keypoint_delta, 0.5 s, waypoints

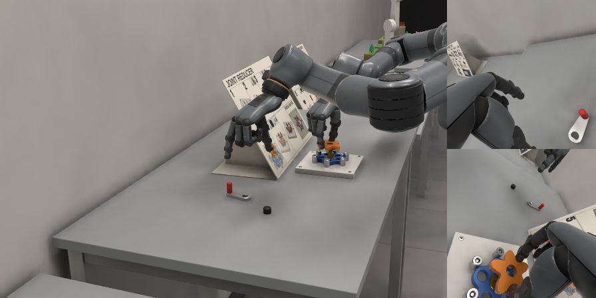R 268 480 1530, 0 100 0, -78 0 -63, 20, tips 16 20 123, 25 67 125, 6 45 63, -13 42 57. L 47 411 1265, 0 100 0, 86 0 51, 63, tips 16 7 124, 28 -99 125, 6 -44 75, -13 -40 66. Camera 1373, -1 31 95, 100 3 0

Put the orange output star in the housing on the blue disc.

R501509504493500483516500502t503516497i499485496m500500500r500499500 L500500500496500498504500502t500500500i499500500m500500500r500500499
